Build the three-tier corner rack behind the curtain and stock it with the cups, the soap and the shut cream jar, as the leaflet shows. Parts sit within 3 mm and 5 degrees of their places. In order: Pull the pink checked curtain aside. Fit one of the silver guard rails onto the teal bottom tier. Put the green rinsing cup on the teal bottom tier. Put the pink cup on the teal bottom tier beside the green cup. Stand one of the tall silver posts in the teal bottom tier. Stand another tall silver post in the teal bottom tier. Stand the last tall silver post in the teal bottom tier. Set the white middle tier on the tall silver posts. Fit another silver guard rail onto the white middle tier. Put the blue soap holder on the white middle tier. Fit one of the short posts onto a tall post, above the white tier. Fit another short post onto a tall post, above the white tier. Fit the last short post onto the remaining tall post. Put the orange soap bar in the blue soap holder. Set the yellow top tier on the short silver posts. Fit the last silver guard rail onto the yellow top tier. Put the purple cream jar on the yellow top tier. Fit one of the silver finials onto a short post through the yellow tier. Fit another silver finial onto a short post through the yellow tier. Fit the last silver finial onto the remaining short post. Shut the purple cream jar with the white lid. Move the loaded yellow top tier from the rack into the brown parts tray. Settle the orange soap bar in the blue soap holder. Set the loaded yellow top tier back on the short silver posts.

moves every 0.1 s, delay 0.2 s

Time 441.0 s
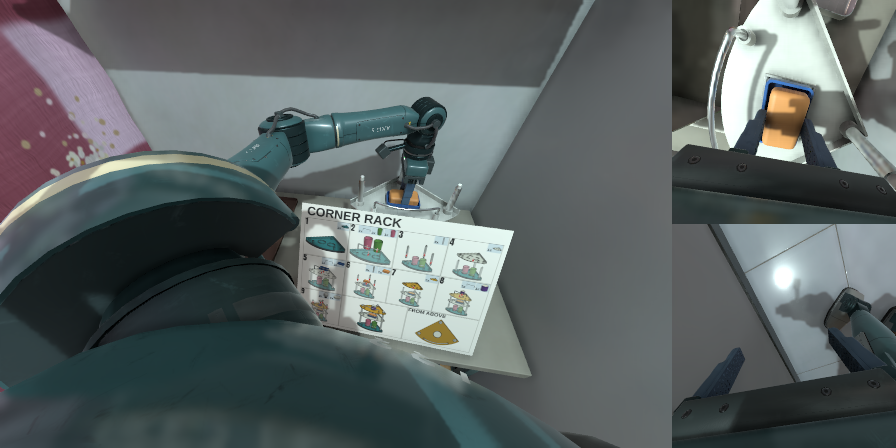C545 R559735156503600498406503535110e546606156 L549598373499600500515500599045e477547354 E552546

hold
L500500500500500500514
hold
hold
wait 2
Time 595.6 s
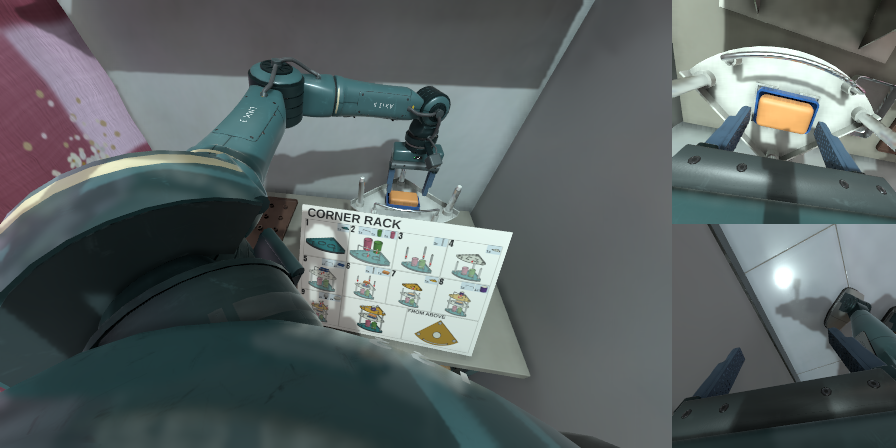C545 R559736156503600498406503535110e548607158 L549593373500600500401500515083e476528354 E552546

L499501500
L499503501
L499505502
L499506502
L499506502500501500500
L499504502
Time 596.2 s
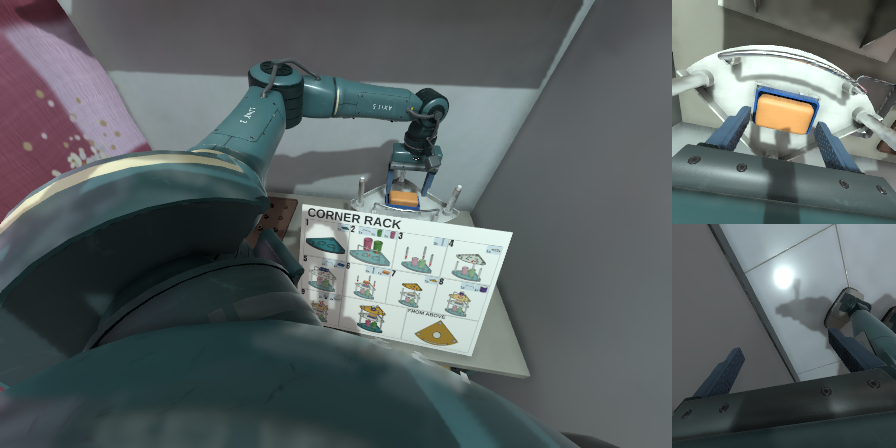C545 R559736156503600498406503535110e548607158 L549594373500600500401500515083e476528354 E552546

L500503501e502497500
L500503501
hold
L499502500
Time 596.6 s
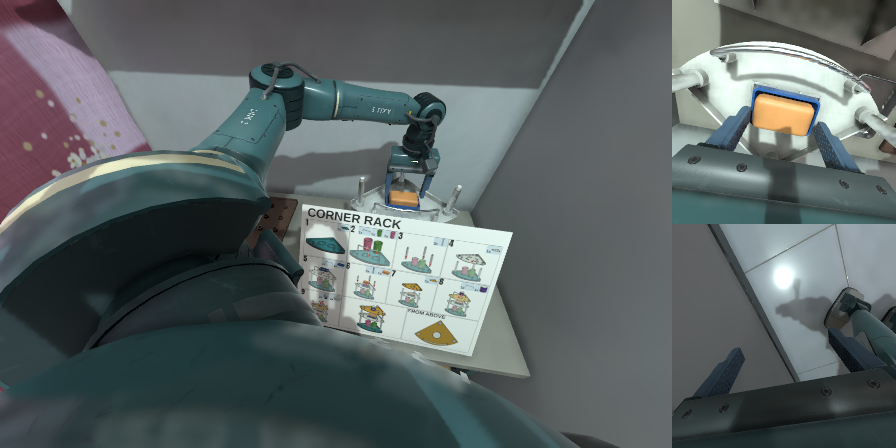C545 R559736156503600498406503534110e548607158 L549596374500600500401500516083e476529354 E552546

L500502500
L500503500
L500503500
L500503500
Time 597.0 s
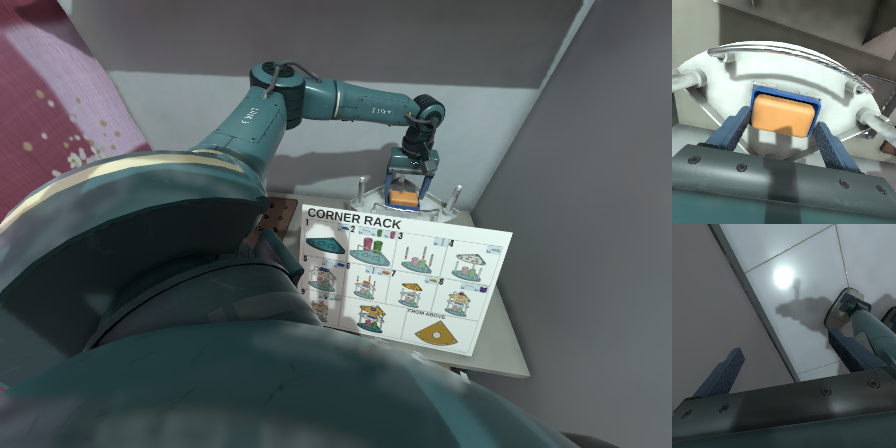C545 R559736156503600498406503534110e548607158 L549597374500600500401501516083e476528354 E552546

L500503500
L500503500
hold
L500502500
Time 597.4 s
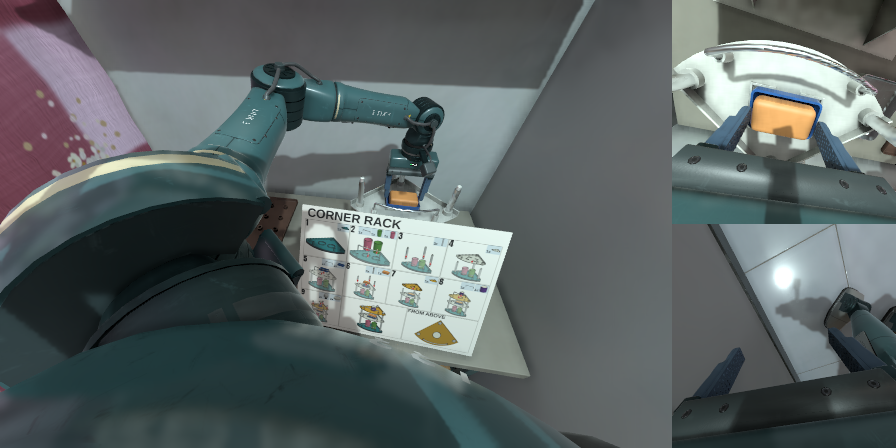C545 R559736156503600498406503535110e548607158 L549598374500600500401500516083e477529354 E552546

L500502500
L500502500
L500502500
L500503500
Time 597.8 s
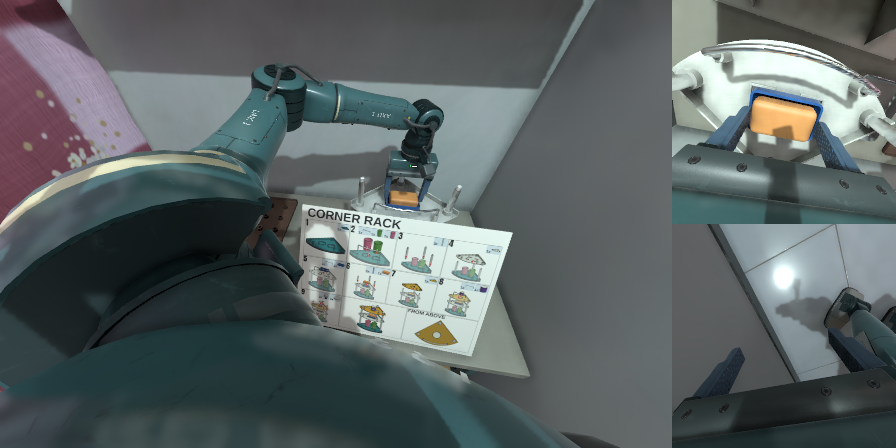C545 R559736156503600498406503535110e548607158 L549599374500600500401501516083e477529354 E552546

L500503500
L500504500
L500500500
hold
hold
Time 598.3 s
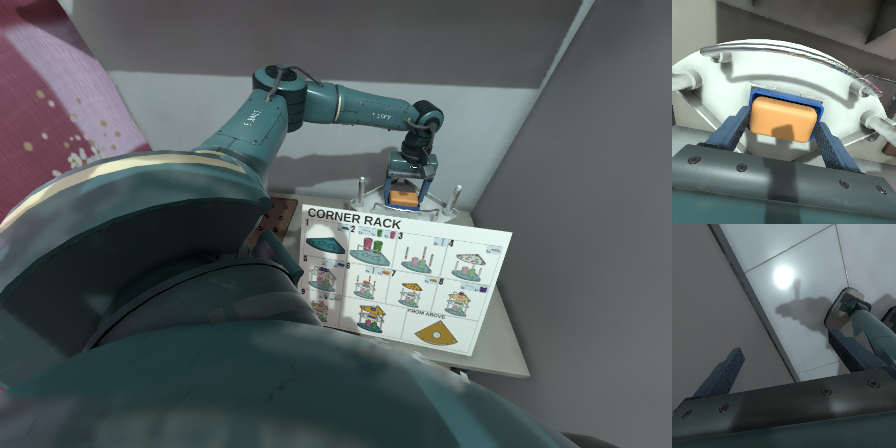C545 R559736156503600498406503535110e548607158 L549599374500600500401500516083e477530354 E552546

hold
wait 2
L500500499
L501500498
L501501498
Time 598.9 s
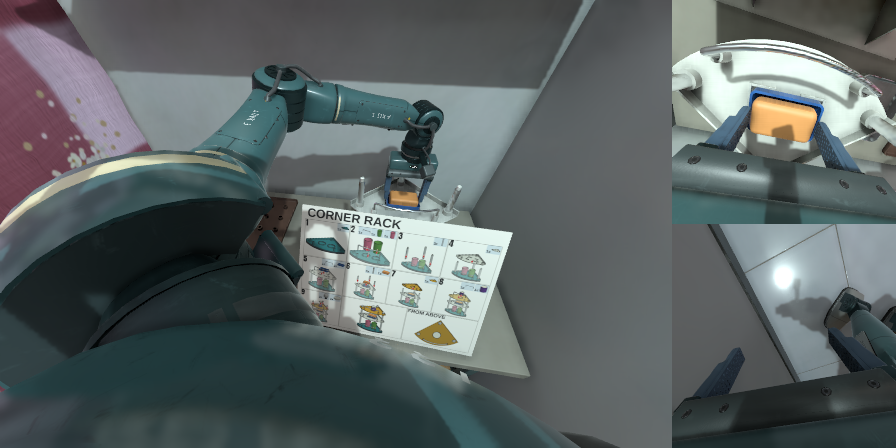C545 R559736156503600498406503535110e548607158 L549599374500600500401500516083e477530354 E552546

hold
L500502499
hold
L500503500
L500504500
hold
L500505500
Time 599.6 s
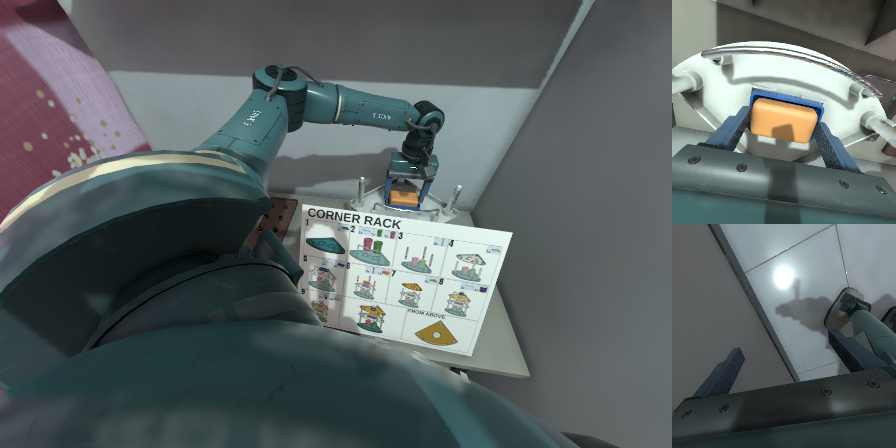C545 R559736156503600498406503535110e548607158 L549599374500600500401500516083e477530354 E552546

L500506500
hold
L500507500
L500508500
hold
L501509500
hold
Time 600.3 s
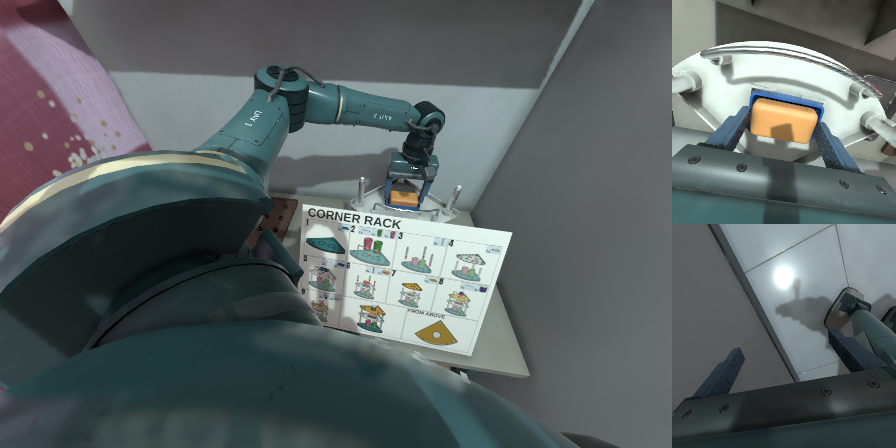C545 R559736156503600498406503535110e548607159 L549600374499600500401499516083e478530355 E552546

L500510499
L500511499
hold
L500512499
L500513499
L500514499
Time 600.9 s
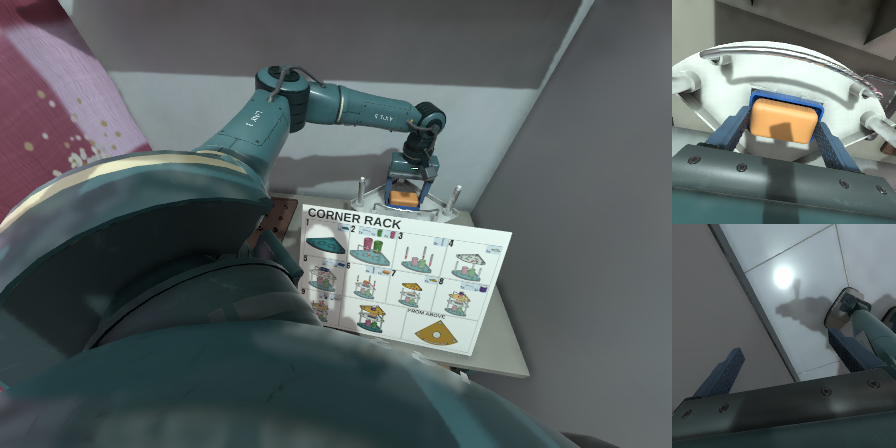C545 R559736156503600499406503535110e548607159 L549600374499600501401499516083e478530355 E552546

hold
L500515499
L500516499
L500517499
L501502502500500500500
L501502501499500499500
hold
L499502500
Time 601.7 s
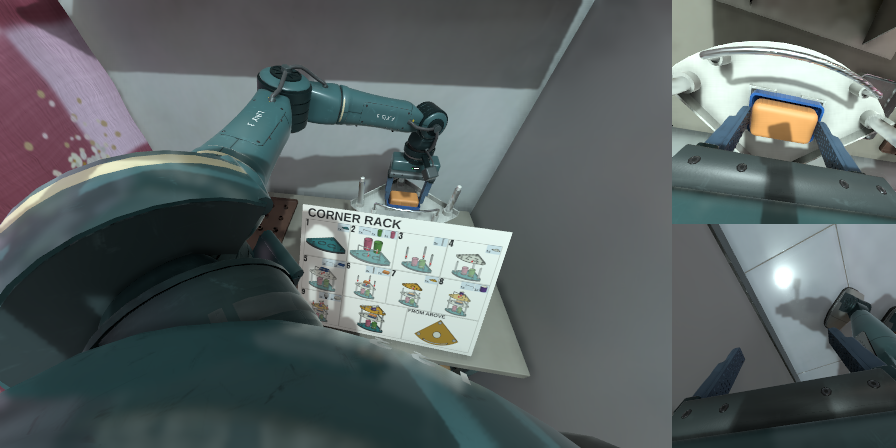C545 R559736156503600498406503535110e548607158 L549599374497600501401497517083e479530354 E552546

hold
hold
L499500499499499500500
L499499499
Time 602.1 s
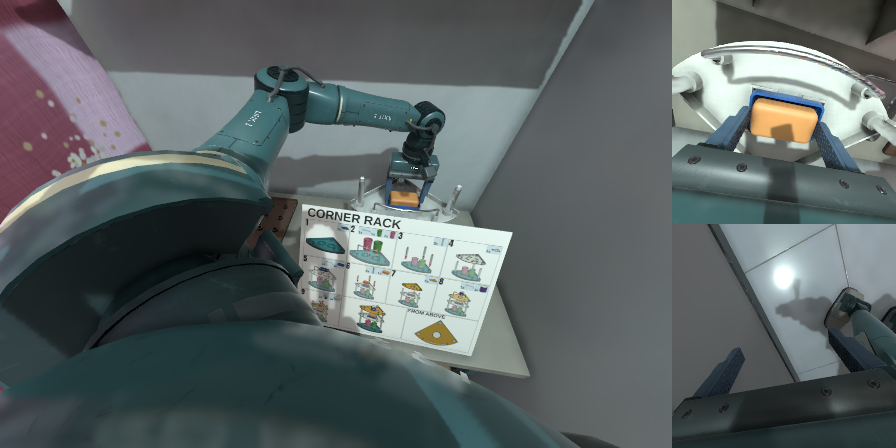C545 R559736156503600498406503535110e548607158 L549600374500600500401500517083e478530354 E552546

L500499500500499500500
hold
hold
hold
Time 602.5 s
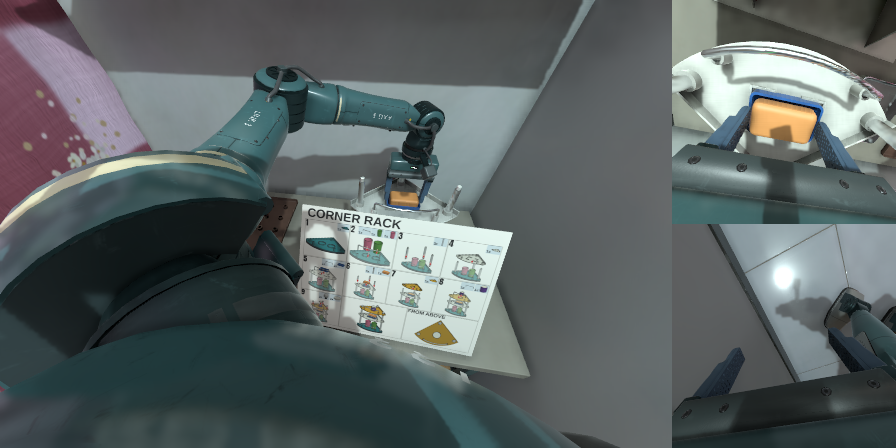C545 R559736156503600498406503535110e548607158 L549600373500600499401500515083e477530354 E552546

L500500500500500500497
hold
L500500500500500500497
hold
L500500500500500500497
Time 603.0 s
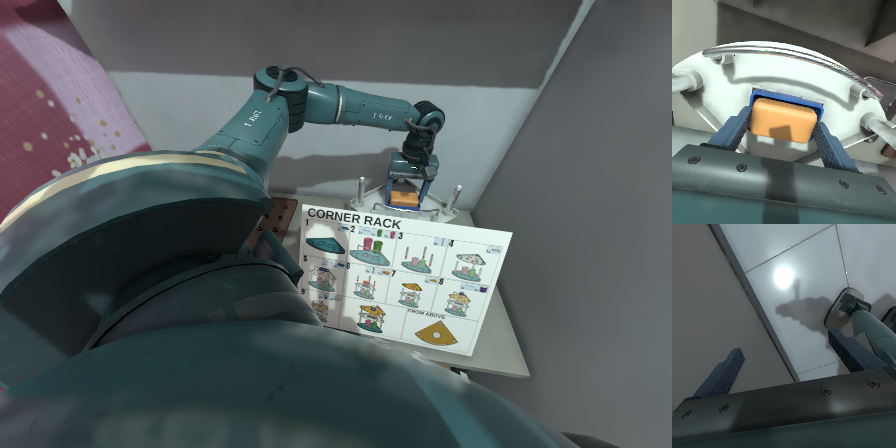C545 R559736156503600498406503535110e548607158 L549600373500600500401500515078e477530354 E552546

hold
hold
hold
L500500499
L499500498
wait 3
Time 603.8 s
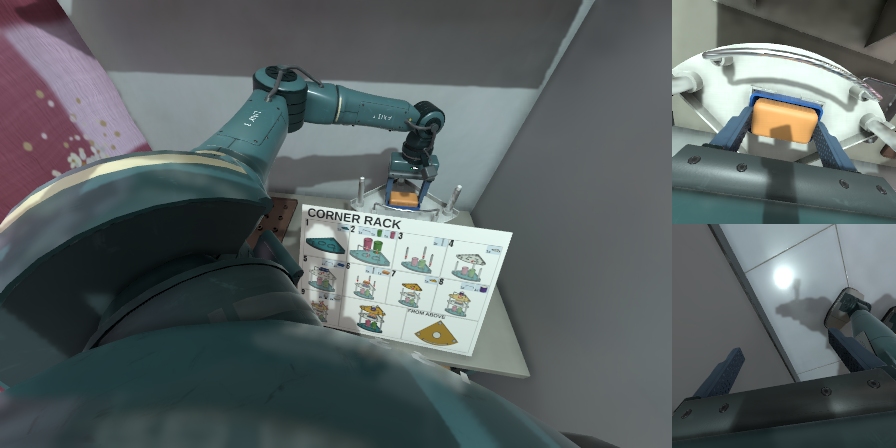C545 R559736156503600498406503535110e548607158 L549600373500600500401500515077e477530354 E552546

L500500500500500500508
hold
hold
hold
hold
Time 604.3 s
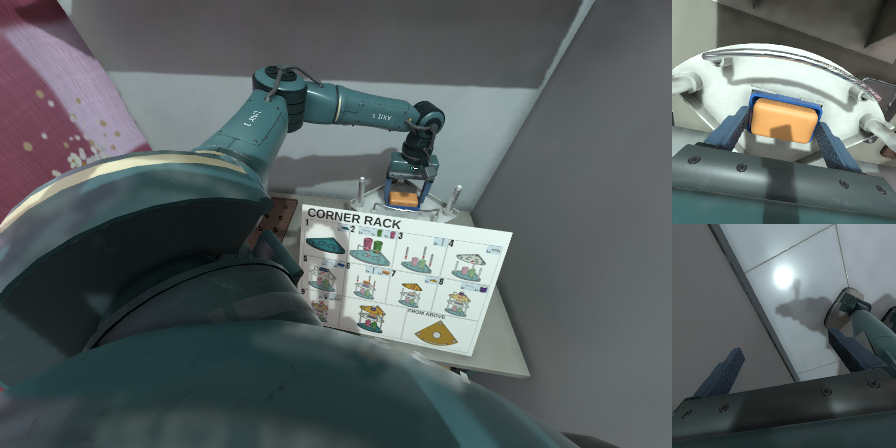C545 R559736156503600498406503535110e548607158 L549600373500600500401500515085e477530354 E552546

hold
L499490500
L499479500
L499466501
L497458502
L492455502500501500500
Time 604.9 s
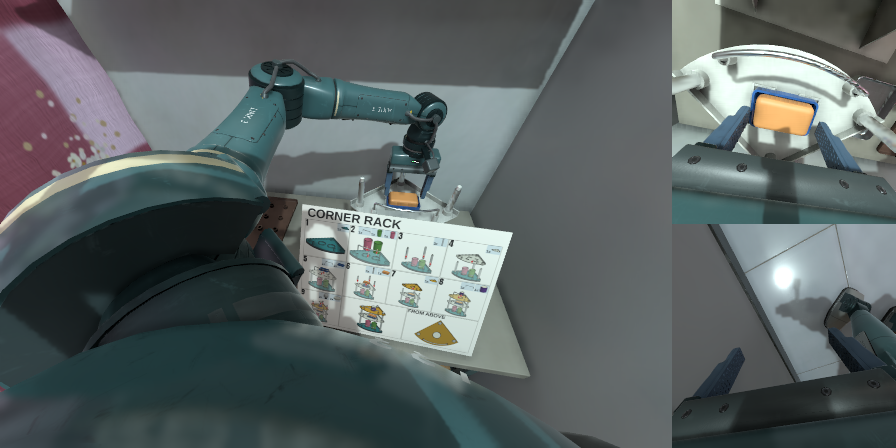C545 R559736156503600498406503535110e548607158 L548594373500600500401500515085e476528354 E552546

L486458503
L476468504
L467479506
L459490507
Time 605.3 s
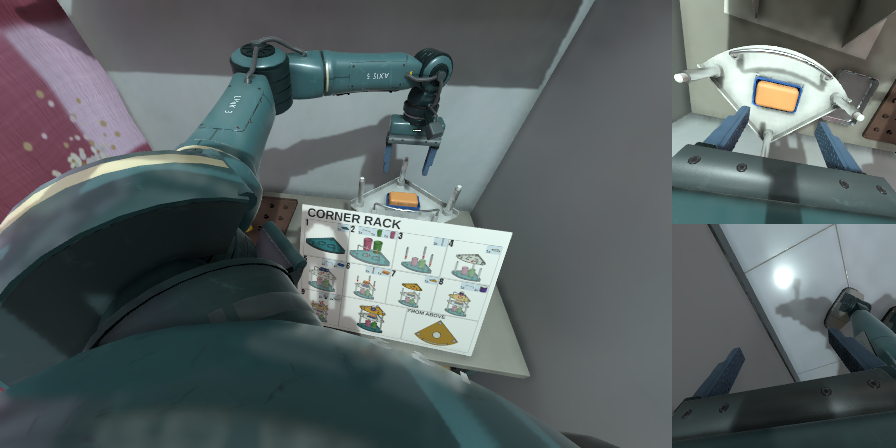C545 R559736156503600498406503535110e548607158 L544576374500600500401500516085e472522354 E552546

L456497508
L455500508
L455501507
L456501505
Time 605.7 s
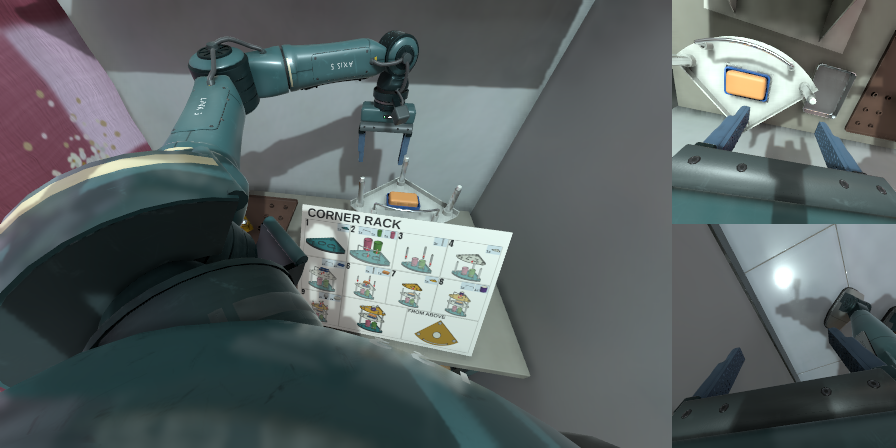C545 R559736156503600498406503535110e548607158 L527572377500600500401500516085e457523353 E552546

L456501504
L454501505
L453502507
L454503507
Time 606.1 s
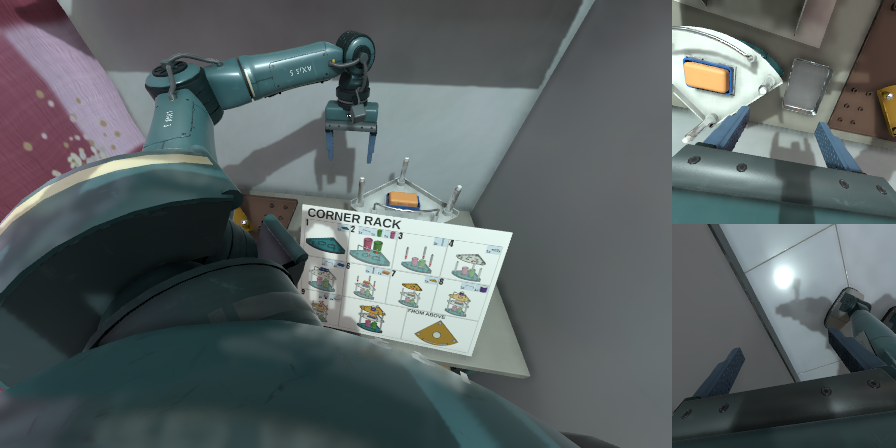C545 R559736156503600498406503535110e548607158 L508572380500600500401500516085e441527349 E552546

L455505507
L455507507
L454509507
L453510508
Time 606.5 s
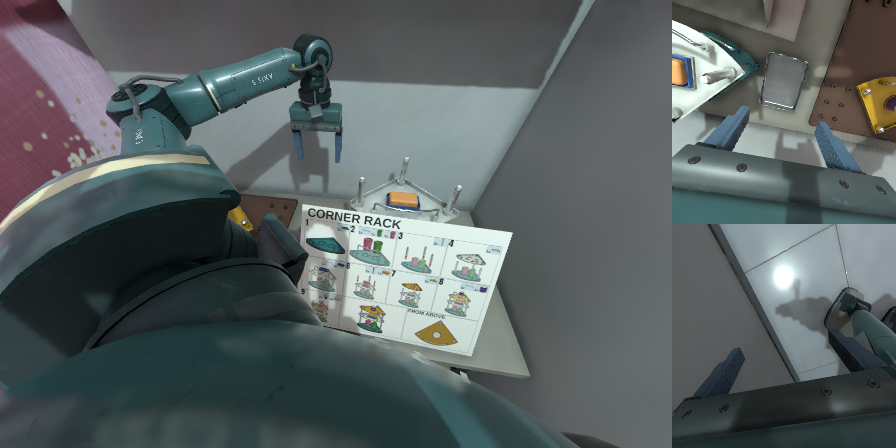C545 R559736156503600498406503535110e548607158 L488574383500600500401500516085e427533343 E552546

L453510508e479516481
L454509507
L456508506
L456508506
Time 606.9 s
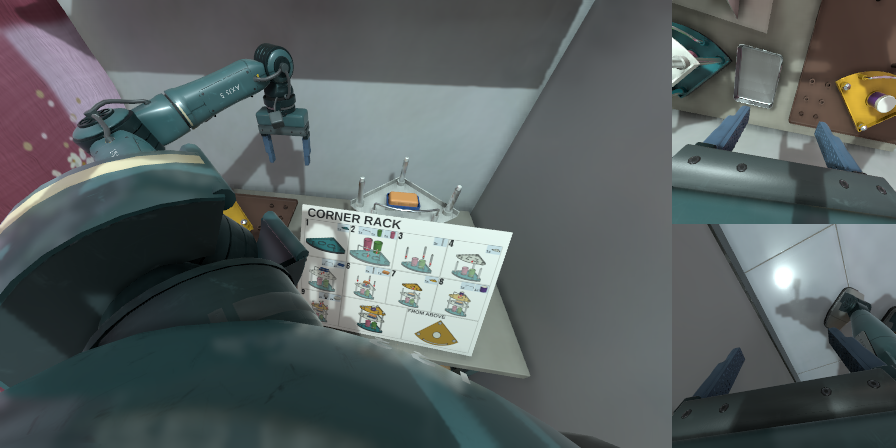C545 R559736156503600498406503535110e548607158 L468578386500600500401501516085e417539335 E552546

L456510505
L456512504e488511483
L457515504e490511484
L459520505e491509486
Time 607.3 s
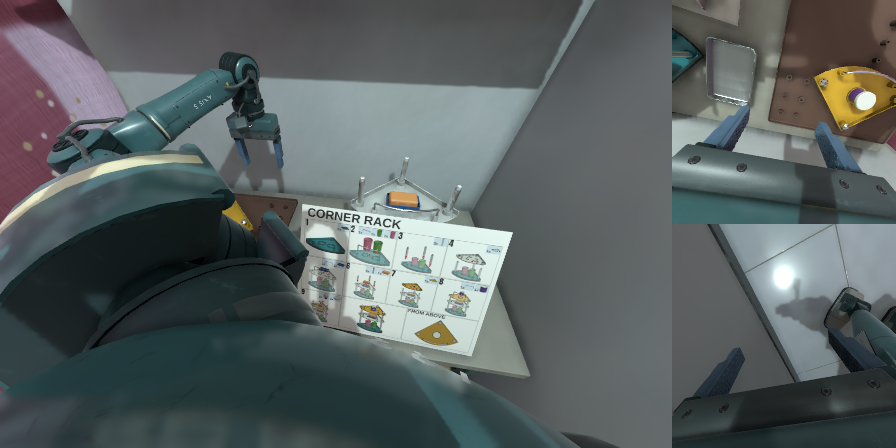C545 R559736156503600498406503535110e548607158 L450581388500600500401500516085e410544327 E552546

L460523507
L459524506
L458523505
L459523504
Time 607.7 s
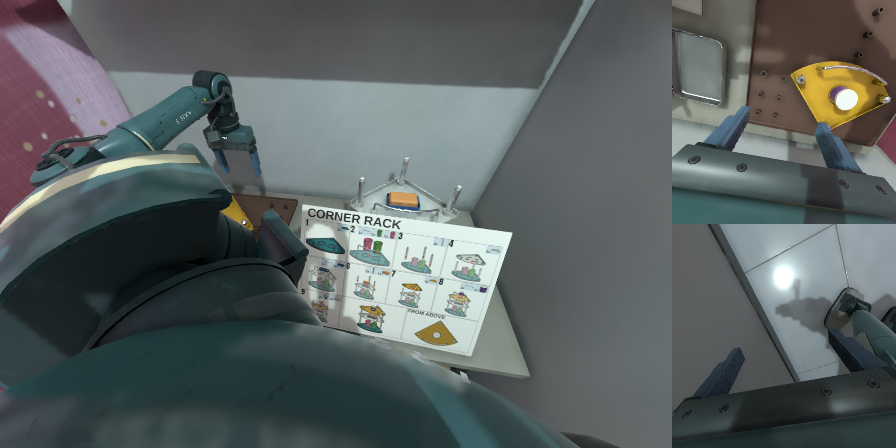C545 R559736156503600498406503534110e548607159 L432590391500600499401500516085e406547321 E552546

L460523504e498505495
L460523504500501500500e499506497
L460524504e500504499
L461525504e502503502
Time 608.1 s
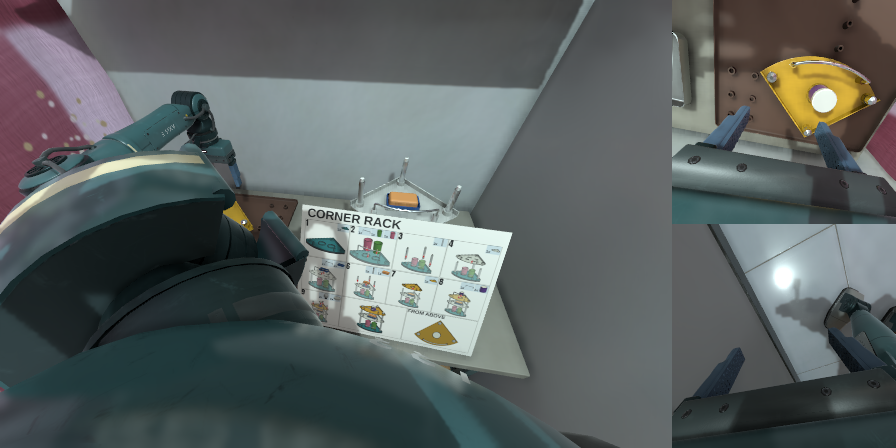C545 R559736156503600498406503534110e548607159 L415600393500600499401500516085e404549318 E552546

L463526504
L472531504
L482537503
L491542502e509512508
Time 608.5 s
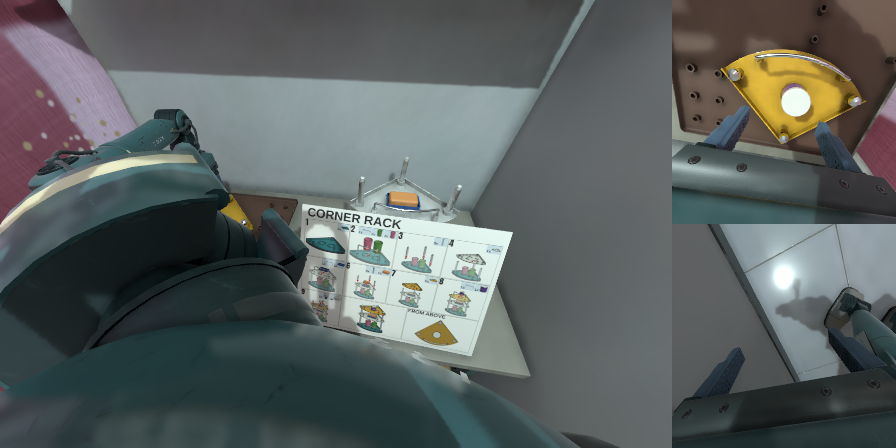C545 R559736156503600498406503534110e548607158 L398611394501600499401501517085e405550319 E552546

Re501500502 L496544500e510516507
L499538500
L499527500
L500514500
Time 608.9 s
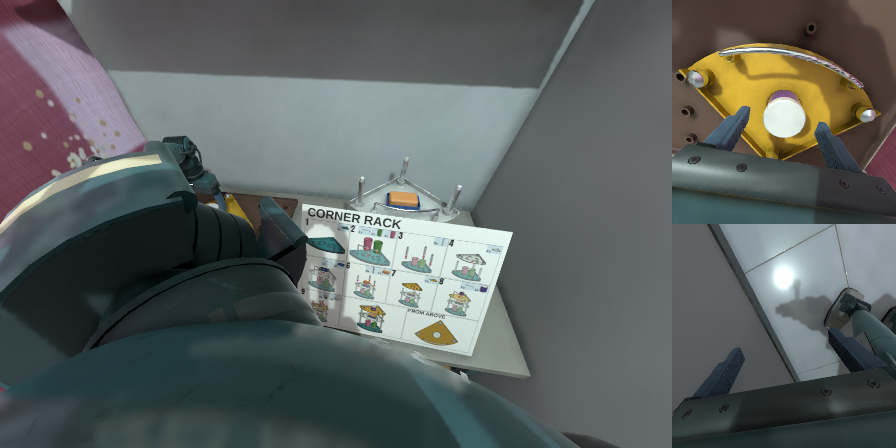C545 R559736156503600498406503535110e548607158 L395629394500600499401501517085e409554323 E552546

hold
L500500500
hold
hold
L500501500
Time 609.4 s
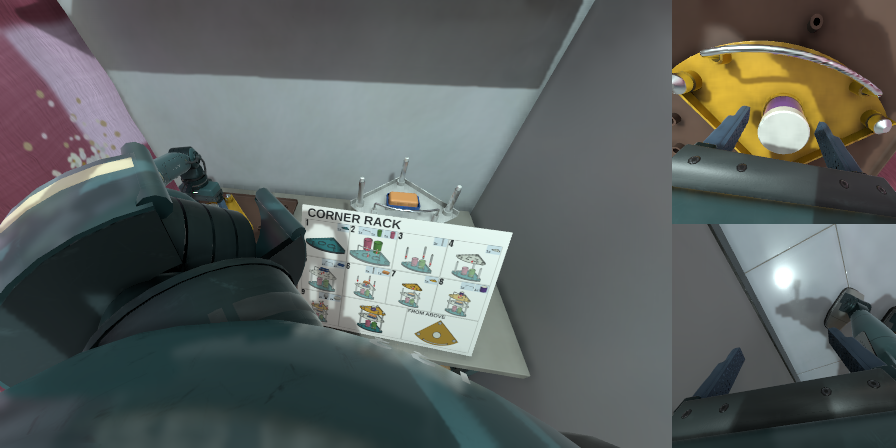C545 R559736156503600498406503535110e548607158 L395634395500600499401500517085e412557325 E552546

L501504500
L501505500
L502506499
L501505499e501507498
Re500500500 L501503500e502508498
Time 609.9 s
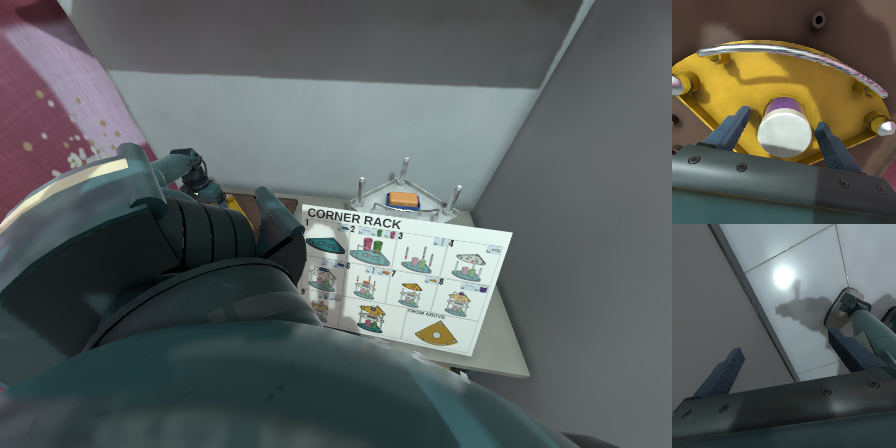C545 R559736156503600498406503535110e548607158 L395636395500600499401500517085e412558325 E552546

L500502500e502506499
L500502500e502505499
L500503500e502506499
Re501500501 L500503500e502505500
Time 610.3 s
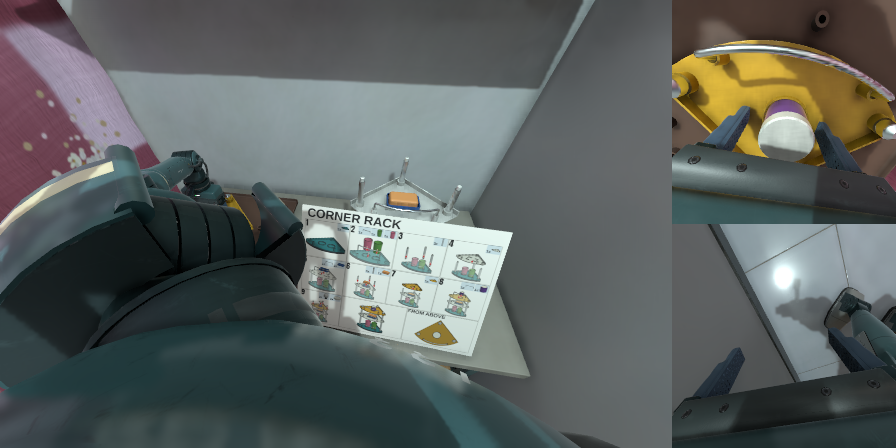C545 R559736156503600498406503535110e548607158 L395637394500600499401500517085e413560325 E552546

L500503500e503505500
L501503500e503505500
L500503500e502505500
L500503500e502505500
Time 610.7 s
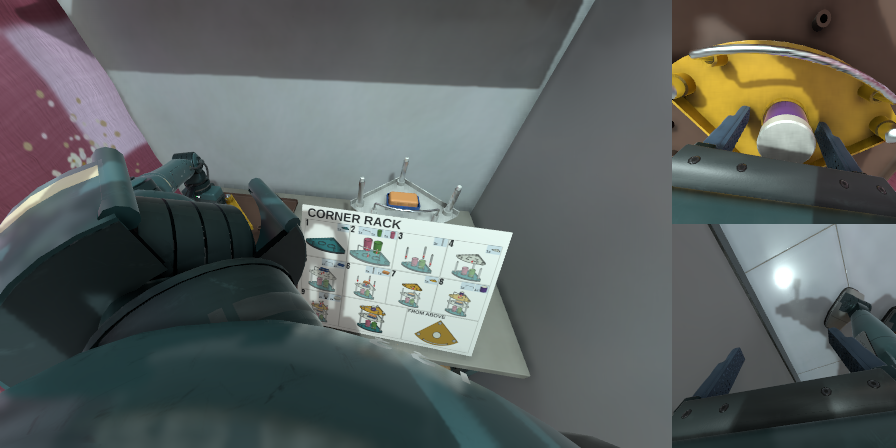C545 R559736156503600498406503535110e548607158 L395638394500600499401500517085e414562325 E552546

L500503500e503504500
R500500500 L500500500e499499500
hold
hold
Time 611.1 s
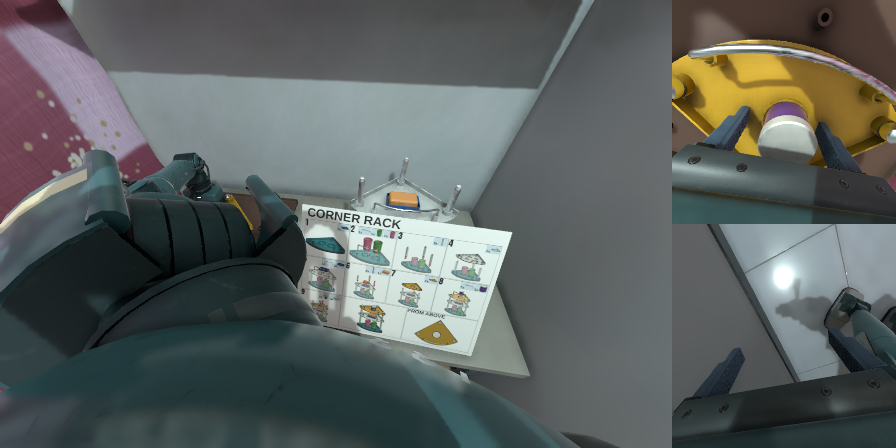C545 R559736156503600498406503534110e548607158 L395639395500600499401500517085e415564325 E552546

hold
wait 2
L500500500500500500460
L500500500500499500460
L500500500500500500460
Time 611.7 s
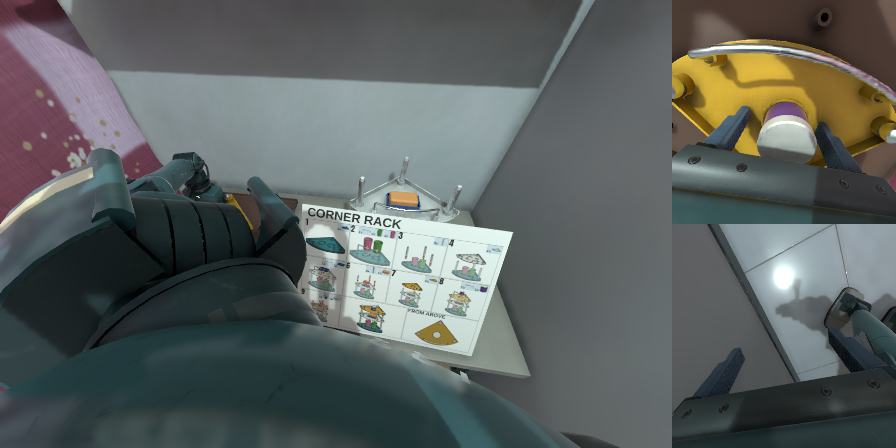C545 R559736156503600498406503535110e547607158 L395638394500600499401500517086e414563325 E552546

L500500500500500500460
L500500500500500500460
L500501500500500500460
L500501500500500500490
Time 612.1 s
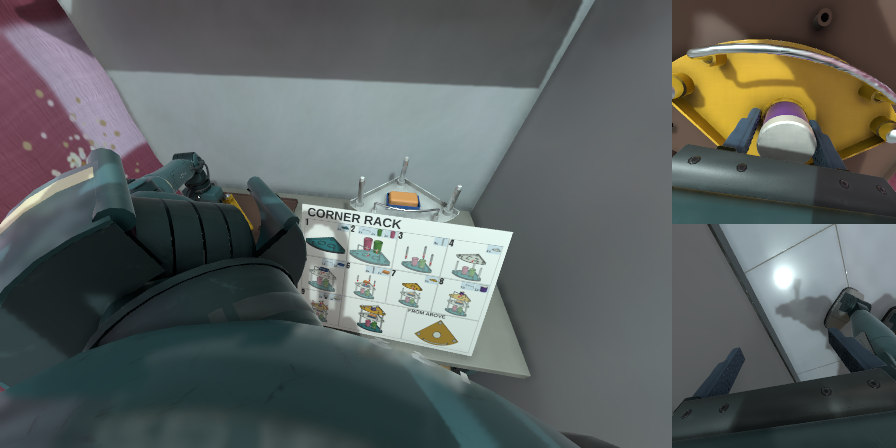C545 R559736156503600498406503535110e547607158 L395638394500600499401500517059e414563324 E552546

L500501500500500500490
L500501500500500500490
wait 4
L500493500
L500485501
L501472502
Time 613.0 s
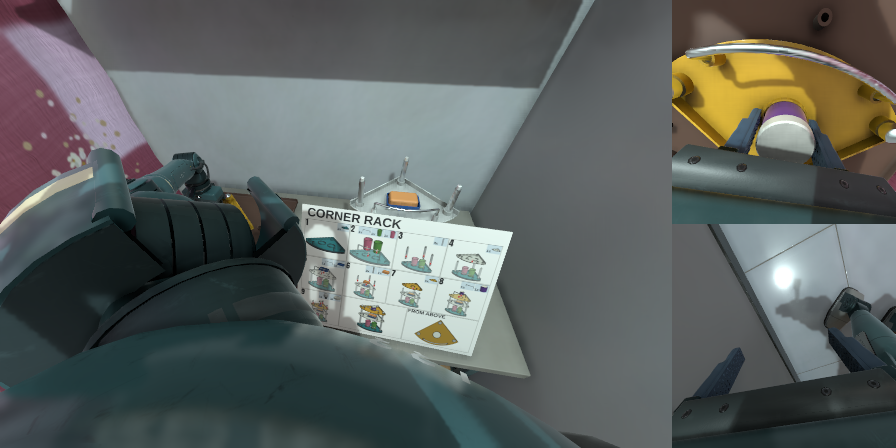C545 R559736156503600498406503535110e547607158 L395638394500600499401500516058e414563325 E552546

R500500500 L501461501
L501457501
L502459500e492489495
L503461500e494492495
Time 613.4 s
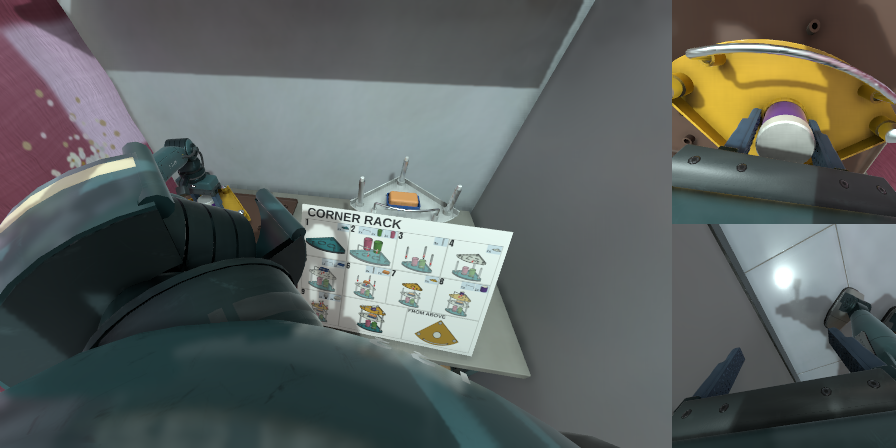C545 R559736156503600498406503535110e547607158 L395626395500600500401500516058e410559322 E552546

L504462499e495492496
L507463499
L511464499
L516468498
